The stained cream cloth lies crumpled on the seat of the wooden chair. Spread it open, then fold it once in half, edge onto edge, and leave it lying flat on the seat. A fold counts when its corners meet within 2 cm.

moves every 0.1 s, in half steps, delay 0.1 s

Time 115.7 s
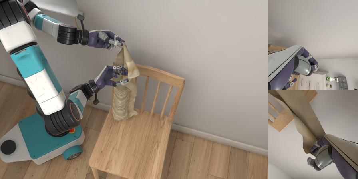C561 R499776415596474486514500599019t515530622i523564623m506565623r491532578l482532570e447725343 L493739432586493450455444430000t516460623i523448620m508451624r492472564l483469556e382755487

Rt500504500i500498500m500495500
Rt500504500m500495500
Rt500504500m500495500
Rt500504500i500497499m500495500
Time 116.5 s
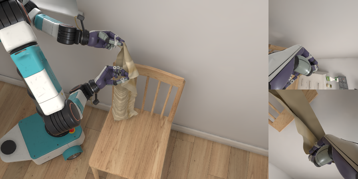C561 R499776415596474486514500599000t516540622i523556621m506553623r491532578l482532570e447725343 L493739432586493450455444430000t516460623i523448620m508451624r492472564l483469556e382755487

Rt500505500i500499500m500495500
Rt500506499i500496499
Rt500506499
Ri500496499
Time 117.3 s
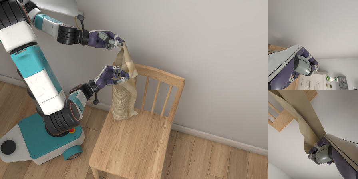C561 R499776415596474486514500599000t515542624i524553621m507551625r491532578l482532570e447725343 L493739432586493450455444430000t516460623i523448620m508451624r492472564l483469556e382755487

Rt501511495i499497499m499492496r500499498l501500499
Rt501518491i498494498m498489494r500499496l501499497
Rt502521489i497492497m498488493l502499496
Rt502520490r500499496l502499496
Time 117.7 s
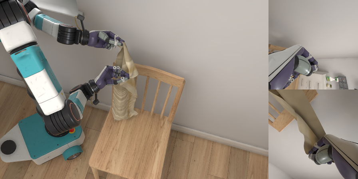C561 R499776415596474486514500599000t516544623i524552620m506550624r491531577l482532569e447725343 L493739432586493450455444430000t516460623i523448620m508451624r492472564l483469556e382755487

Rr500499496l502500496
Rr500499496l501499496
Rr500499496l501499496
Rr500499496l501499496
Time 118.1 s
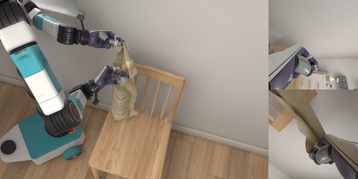C561 R499776415596474486514500599000t516546622i524552620m506547623r491530573l484531563e447725343 L493739432586493450455444430000t516460623i523448620m508451624r492472564l483469556e382755487

Rr500499496
Rm499491495r500499496
Rr500499496l500501499
Rr500500496
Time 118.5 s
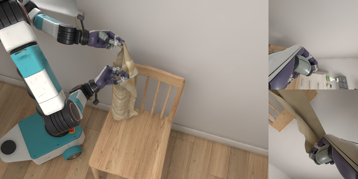C561 R499776415596474486514500599000t516546622i524552620m506547623r492528569l484530559e447725343 L493739432586493450455444430000t516460623i523448620m508451624r492472564l483469556e382755487

Rr500500496l500501499
Rl500501499
Rr500500497
hold
Rr500501498
Rr500501498
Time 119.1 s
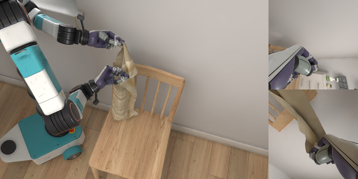C561 R499776415596474486514500599000t515546622i524552620m504546622r492529564l483531556e447725343 L493739432586493450455444430000t517460623i523448620m508451624r492472564l483469556e382755487

hold
hold
hold
Rt502517492
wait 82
R506492492491496496500
R511486483481490492500
R516484477476488489500
R516482477475488491500
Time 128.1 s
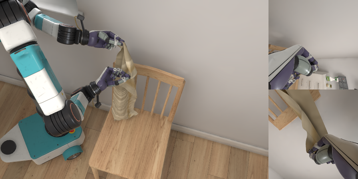C561 R501774413595470493510508599000t515546622i524552620m504546622r492529564l483531556e448722341 L493739432586492450455444430000t517460623i523448620m508451624r492472564l483469556e382755487

R517480478473488489500
R517480478472486488500
R519478479473486487500
R521476483473488487500
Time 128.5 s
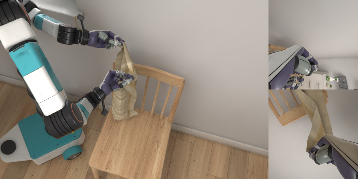C561 R505770408592462509502528596000t515546622i524552620m504546622r492529564l483531556e451713336 L493739432586492450455444430000t517460623i523448620m508451624r492472564l483469556e382755487

R522476486472488488500
R522476486472488488500
R521476487473488487500
R523474491473488487500
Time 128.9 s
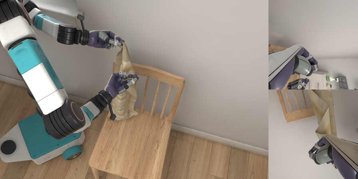C561 R509764405586457526497548588000t515546622i524552620m504546622r492529564l483531556e454703332 L493739432586492450455444430000t517460623i523448620m508451624r492472564l483469556e382755487

R524474492473490487500
R523472494473490487500
R522472496471490486500t500499500i500499500m502504501r500500503l501500505
R524472497471490486500t500498500i500501500m502505501r499501507l500500509
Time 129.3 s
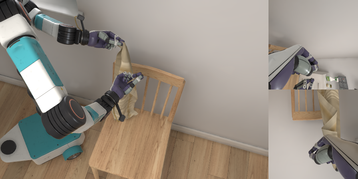C561 R514758404579455543497566575000t515546622i524552620m504546622r492529564l483531556e455694329 L493739432586493450455444430000t517460623i523448620m508451624r492472564l483469556e382755487

R524472499473490487500t499498500i501501500r499501509l500501510
R523472501472490488500t499501499r499501507l499501508
R521470504470490487500t499502499i500499500m500501500r500501503l500501505
R520468506471490486500l500500502
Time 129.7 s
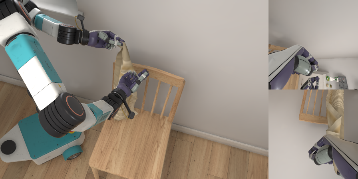C561 R519753405570459558499581559000t516545622i525553621m506550622r491530575l482532566e456685327 L493739432586493450455444430000t517460623i523448620m508451624r492472564l483469556e382755487

R520470506473490487500r500500499
R519470508473490487500i499498499r500500498
R518470509471492486500l501500500
R517470511471492486500t499502499r500499497l501500499
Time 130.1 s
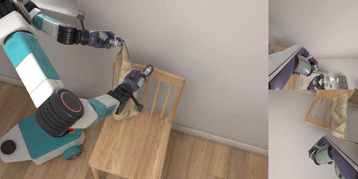C561 R523746407561465571505591540000t516545621i524553621m506550622r491531575l482531567e456678326 L493739432586493450455444430000t517460623i523448620m508451624r492472564l483469556e382755487

R514470514475492488500r500499496
R514472512478494490500l501500498
R511478509481494492500t499502499m499500500r500500497
R507484507484496494500r500500497
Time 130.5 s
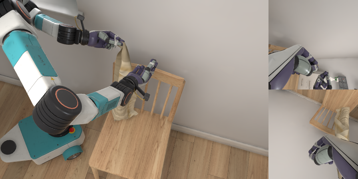C561 R526741410554474580512597523000t516545621i524554621m506550622r492530573l483531564e455673326 L493739432586492450455444430000t517460623i523448620m508451624r492472564l483469556e382755487

R504490505491498496500
hold
Rm500501500
hold
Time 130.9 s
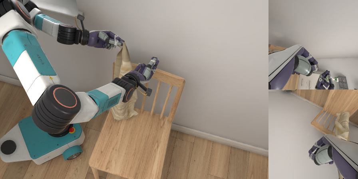C561 R527739411553478582514597517000t516545621i524554621m505550622r492530571l483531564e455671325 L493739432586493450455444430000t517460623i523448620m508451624r492472564l483469556e382755487

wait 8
Rt500501498
Ri500499499
Rt500501499
hold
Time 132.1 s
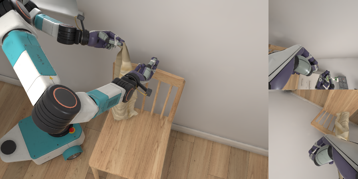C561 R527739411553478582514597518000t516545620i524553620m505550622r492530571l483531564e455671325 L493739432586493450455444430000t517460623i523448620m508451624r492472564l483469556e382755487

hold
Rt499496501i500511503m501503501r499501506l499501507
Rt499497501i500509502
Ri500507502
Ri500501501
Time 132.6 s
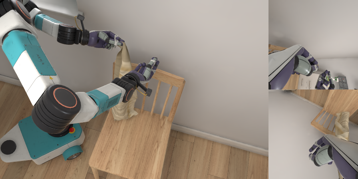C561 R527739411553478582514597518000t516543621i525562622m505552623r491531577l482532569e455671325 L493739432586493450455444430000t517460623i523448620m508451624r492472564l483469556e382755487

hold
Rt499500501i499498500m500499501
Rt499497500i499496499m500499500
Ri499495499
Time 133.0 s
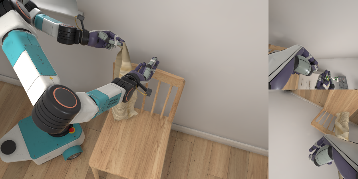C561 R527739411553478582514597518000t515542622i524561623m506552623r491531578l481532570e455671325 L493739432586493450455444430000t517460623i523448620m508451624r492472564l483469556e382755487

Rt500498500
Rt500498500i500500501
Ri500498500m501500500
Ri500496499
Ri500495499
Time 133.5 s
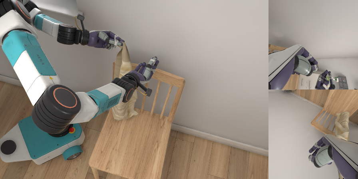C561 R527739411553478582514597518000t515539622i524557622m506551623r491531578l481532570e455671325 L493739432586493450455444430000t517460623i523448620m508451624r492472564l483469556e382755487

Ri500497499
Rt501506498i499498499m499496498r500500499l501500500
Rt502513496i499496499m499493497r501499496l502500497
Rt502517493i498494498m499491496l502499496
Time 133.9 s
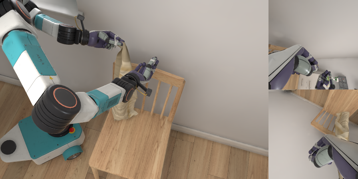C561 R527739411553478582514597518000t515541621i523553620m506550622r491531578l482532570e455671325 L493739432586493450455444430000t517460623i523448620m508451624r492472564l483469556e382755487

Rm499493496r500499496
Rt500504499i500498500m500498499r500499496l502499496
Rt500501500i501500500m501500500r500499496l501500496
Rt500501500m501500500r500499496l501500497
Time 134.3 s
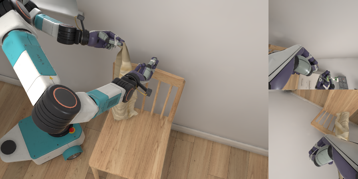C561 R527739411553478582514597518000t515543621i523552620m506549622r492530573l483531564e455671325 L493739432586493450455444430000t517460623i523448620m508451624r492472564l483469556e382755487

Rr500499496
Rt500503499i499499500r500500497
Rl500501501
hold
Rr500500499
Rl500500502
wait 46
R481514478512504501500
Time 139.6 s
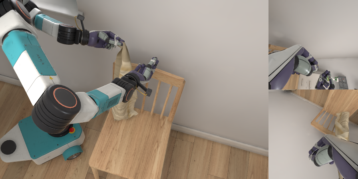C561 R527739411553478582514597518000t516542621i523553621m506550623r492529570l483531563e455671325 L493739432586493450455444430000t517460623i523448620m508451624r492472564l483469556e382755487

R462532456522506503500t500499500i500502501m500502500r500500501l500500502
R451542443528508502500t499492501i501509502m500510501r500501503l500500504
R447546446529508503500t499487501i500510502m500512501r499502507l500500505
R443552452529508503500t499487501i500512502m500514500l500500505
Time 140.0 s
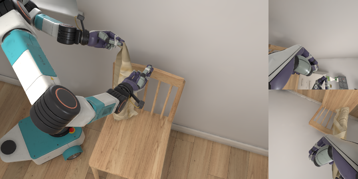C561 R521745403556468576513594530000t516541621i523555621m506553623r492530572l482531564e454672325 L493739432586493450455444430000t517460623i523448620m508451624r492472564l483469556e382755487

R441558458528506502500t500492500r499501503l500501503
R441564466528506502500i500504500r500500501l500501502
R440566474528504502500l500501502
R440570486529504503500l500501502
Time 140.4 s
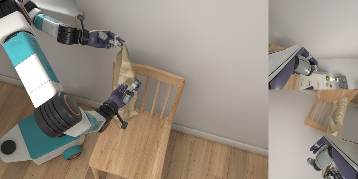C561 R508757393561454565513586549023t515529622i523567623m506567623r491531578l482531569e454683326 L493739432586493450455444430000t517460623i523448620m508451624r492472564l483469556e382755487

R442572497529504503500
R446572509529502503500e486602532
R451570520529500503500e485602540
R461564534529498500500e483598547
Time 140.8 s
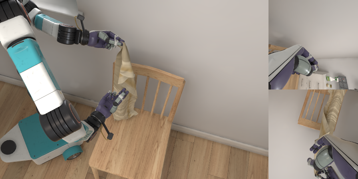C561 R496773391563442552512573567024t515528622i523567623m506567623r491531578l482532570e451703331 L493739432586493450455444430000t517460623i523448620m508451624r492472564l483469556e382755487

R467558543528498502500
R477546549528498502500
R484538549526496501500
R494526549523494501500
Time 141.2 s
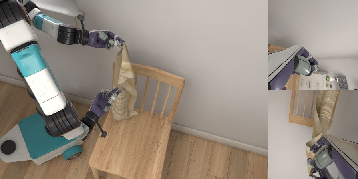C561 R488785399563433539510557582024t515528622i523567623m506567623r491531578l482532570e447723341 L493739432586493450455444430000t517460623i523448620m508451624r492472564l483469556e382755487

R502516547522494503500
R505512542521494502500
R505508539519494501500
R507504533514496500500
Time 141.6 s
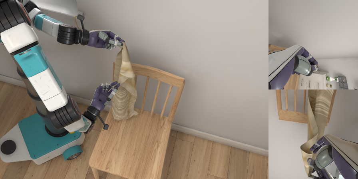C561 R488789409562427530506542591024t515528622i523567623m506567623r491531578l482532570e445735353 L493739432586493450455444430000t517460623i523448620m508451624r492472564l483469556e382755487

R505504525511498502500
R501502513506498502500
R499500504
hold
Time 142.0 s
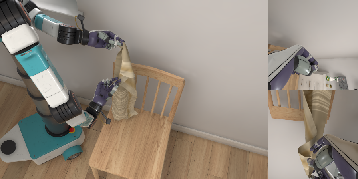C561 R489790415562426525503534594024t515528622i523567623m506567623r491531578l482532570e445739359 L493739432586493450455444430000t517460623i523448620m508451624r492472564l483469556e382755487

hold
hold
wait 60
R512496501494498498500
R525490502489494495500
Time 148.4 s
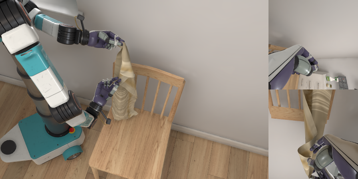C561 R489790415562426525503534594024t515528622i523567623m506567623r491531578l482532570e445739359 L493739432586493450455444430000t517460623i523448620m508451624r492472564l483469556e382755487

R531488501486492496500
R529488503484492494500
R525484502486494496500
R518480502491496496500
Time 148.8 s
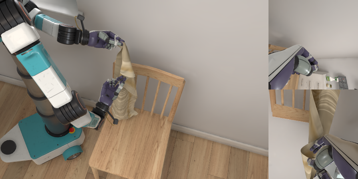C561 R495788416557427537499544590024t515528622i523567623m506567623r491531578l482532570e450734356 L493739432586493450455444430000t517460623i523448620m508451624r492472564l483469556e382755487

R511476502495496497500
R506474502497496498500
R506474502
R506474502497498498500
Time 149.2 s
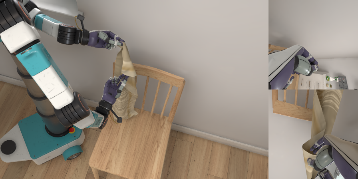C561 R498783416555427541498548588024t515528622i523567623m506567623r491531578l482532570e453729352 L493739432586492450455444430000t517460623i523448620m508451624r492472564l483469556e382755487

R504474501497498498500
R504474501498498499500
R504478501498498499500
R504482501
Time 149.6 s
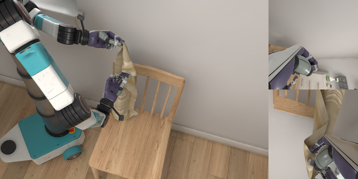C561 R499777416554427543497549587024t515528622i523567623m506567623r491531578l482532570e455724348 L493739432586492450455444430000t517460623i523448620m508451624r492472564l483469556e382755487

R502490501498498499500
hold
hold
hold
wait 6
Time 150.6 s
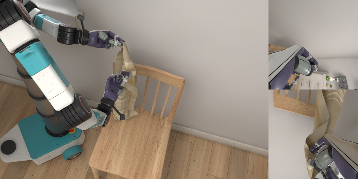C561 R499776417553427544497550586024t515528622i523567623m506567623r491531578l482532570e456722347 L493739432586493450455444430000t517460623i523448620m508451624r492472564l483469556e382755487

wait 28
R499508502504504498500t500497500i500503500m500502500
R499518502508506496500t500494500i500506500m500506500
R496524502509506494500
R495524504509506494500
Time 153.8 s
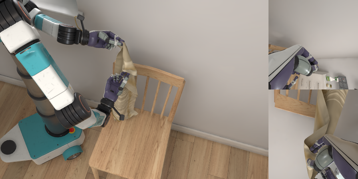C561 R499778417552425540500547588031t515524622i523571623m506571623r491531578l482532570e455725349 L493739432586493450455444430000t517460623i523448620m508451624r492472564l483469556e382755487

R498522506508506496500
R499518509508506496500
R500512514508506496500
R502506518507504497500
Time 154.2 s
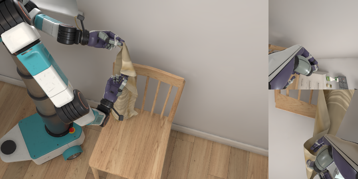C561 R499783418551420533506541591035t515522622i523573623m506573623r491531578l482532570e452733356 L493739432586493450455444430000t517460623i523448620m508451624r492472564l483469556e382755487

R506502521504502498500
R504502522504502498500
R506502521504502498500
R503502521504502498500
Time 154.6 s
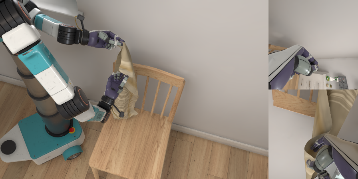C561 R500783423550418529508538592035t515522622i523573623m506573623r491531578l482532570e451737362 L493739432586493450455444430000t517460623i523448620m508451624r492472564l483469556e382755487

R503502517504502498500
R503502514504502498500
R502500508
hold
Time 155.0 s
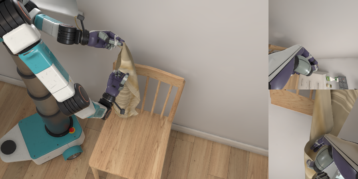C561 R501784426548417526510535593035t515522622i523573623m506573623r491531578l482532570e451740366 L493739432586493450455444430000t517460623i523448620m508451624r492472564l483469556e382755487

hold
hold
hold
hold
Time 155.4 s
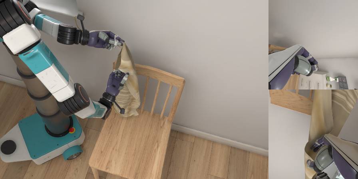C561 R501784426549417526510535593035t515522622i523573623m506573623r491531578l482532570e451740367 L493739432586493450455444430000t517460623i523448620m508451624r492472564l483469556e382755487

hold
hold
hold
hold
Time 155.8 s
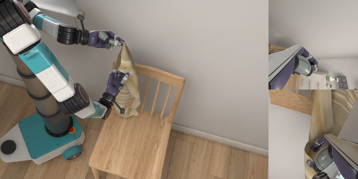C561 R501784426549417526510535593035t515522622i523573623m506573623r491531578l482532570e451740367 L493739432586493450455444430000t517460623i523448620m508451624r492472564l483469556e382755487

hold
hold
hold
hold
hold
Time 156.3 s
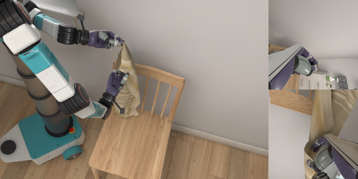C561 R501784426549417526510535593035t515522622i523573623m506573623r491531578l482532570e451740367 L493739432586493450455444430000t517460623i523448620m508451624r492472564l483469556e382755487

hold
hold
hold
hold
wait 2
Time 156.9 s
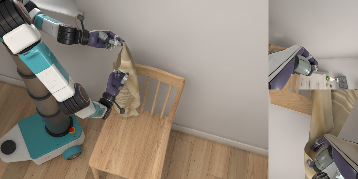C561 R501784426549417526510535593035t515522622i523573623m506573623r491531578l482532570e451740367 L493739432586493450455444430000t517460623i523448620m508451624r492472564l483469556e382755487

hold
hold
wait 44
R499494502
R499488502
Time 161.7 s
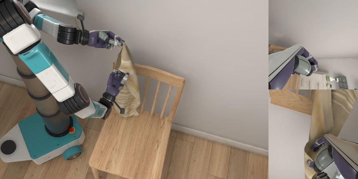C561 R501784426549417526510535593035t515522622i523573623m506573623r491531578l482532570e451740367 L493739432586493450455444430000t517460623i523448620m508451624r492472564l483469556e382755487

R497484501
R496484502
R497484501
R497484501
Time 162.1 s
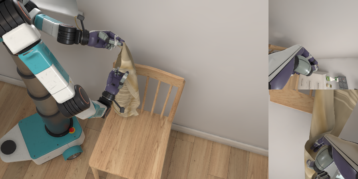C561 R500781426549417526510535593035t515522622i523573623m506573623r491531578l482532570e452738363 L493739432586492450455444430000t517460623i523448620m508451624r492472564l483469556e382755487

R499486502
R499490502
R499494502
hold
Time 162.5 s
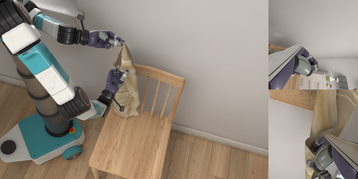C561 R500778427549417526510535593035t515522622i523573623m506573623r491531578l482532570e452736361 L493739432586493450455444430000t517460623i523448620m508451624r492472564l483469556e382755487

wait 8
Rt500501500m500499500
Rt500505500i500496500m500496500
Ri500495500m500495500
Rt500505500i500495500m500495500
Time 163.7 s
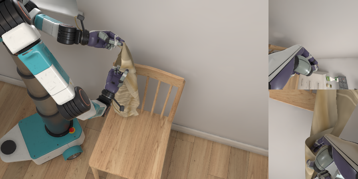C561 R500778427549417526510535593033t515524622i523572623m506572623r491531578l482532570e452736361 L493739432586493450455444430000t517460623i523448620m508451624r492472564l483469556e382755487

Rt500504500i500495500m500495500
Rt500504500i500495500m500495500
Rt500504500i500495500m500495500
Rt500504500i500495499m500495500
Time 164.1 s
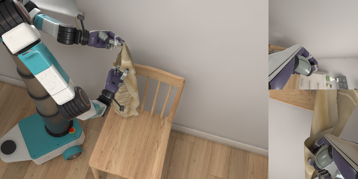C561 R500778427549417526510535593021t515529622i524565623m506565623r491531578l482532570e452736361 L493739432586493450455444430000t517460623i523448620m508451624r492472564l483469556e382755487

Rt500504500i500495499m500495500
Rt500504500m500495500
Rt500504500i500499500m500495500
Rt500504500m500495500
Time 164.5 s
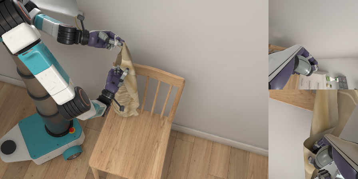C561 R500778427549417526510535593010t515534622i524560622m506559623r491531578l482532570e452736361 L493739432586493450455444430000t517460623i523448620m508451624r492472564l483469556e382755487

Rt500504500m500495500
Rt500504500i500498500m500495500
Rt500504500i500497499m500495500
Rt500504500i500496499m500495500
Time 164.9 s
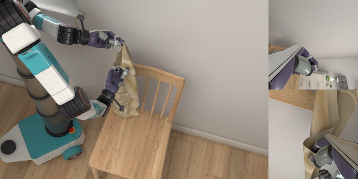C561 R500778427549417526510535593002t515539622i524559622m506553623r491531578l482532570e452736361 L493739432586493450455444430000t517460623i523448620m508451624r492472564l483469556e382755487

Rt500505500m500495500
Rt500506500i500502501
Rt500507499i500502501
Rt500508498i500498499
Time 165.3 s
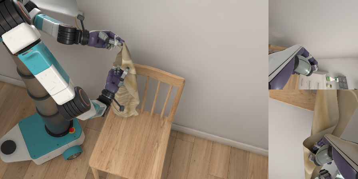C561 R500778427549417526510535593000t515540623i524556621m507551625r491531578l482532570e452736361 L493739432586493450455444430000t517460623i523448620m508451624r492472564l483469556e382755487

Ri500496499m499496498
Rt499504498
Ri500503501
Ri500501500
